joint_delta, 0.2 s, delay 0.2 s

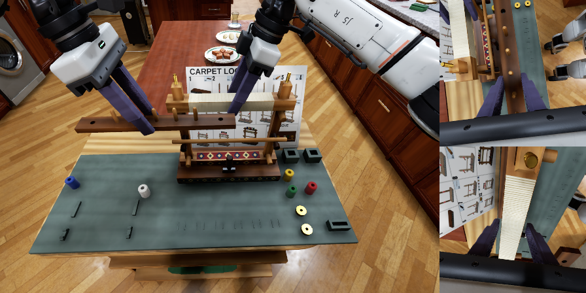R joints 86 15 -66 62 -90 94 -46, 575 -33 296, -1 34 -94, -100 -3 0, 56. L joints 98 47 -81 100 -70 87 -34, 462 144 332, 0 -35 -94, -100 -3 1, 35. Torso joints 405. Base. Head 0 49. Camera 149 0 612, 66 0 -75, 0 -100 0

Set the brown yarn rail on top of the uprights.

R517505507497510517499500 L500501500501500500500489 B500500500
